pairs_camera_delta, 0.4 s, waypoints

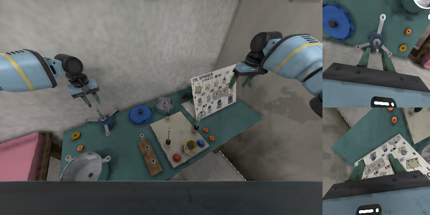R 410 -117 578, 0 67 74, -99 9 -8, 68. L -355 -23 569, 2 69 72, -86 38 -34, 34. Base. Camera 633, 0 -67 -74

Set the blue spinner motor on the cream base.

R: position x=+0 y=+0 z=+0 | L: position x=-10 y=+2 z=+8 rotation rx=+1.3 ry=-0.3 rz=+0.5 | base forward=+0 left=+0 turn_left=+0.0
